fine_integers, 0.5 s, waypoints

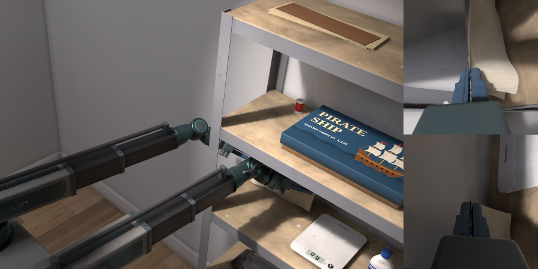R 901 -362 908, 70 -57 -43, -54 -2 -84, 2. L 898 -136 907, 55 -71 -43, -64 -3 -76, 2. Camera -324 -895 1993, 63 52 -57, 67 -74 7
90139,-36222,90765,-14297,19866,-14866,220,89796,-13566,90721,-14897,21522,-16405,199

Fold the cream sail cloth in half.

90145,-36224,90787,-14310,19894,-14847,501,89785,-13548,90716,-14919,21527,-16393,403
